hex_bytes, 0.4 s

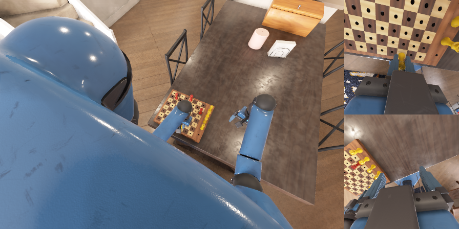R 356 706 290, 0 100 0, 72 0 -69, 94. L 59 834 343, 0 100 0, 89 0 -46, 19. Camera 911, 0 89 45, 100 0 0

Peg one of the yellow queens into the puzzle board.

8008008008008008000007FF80B815800800800FFF
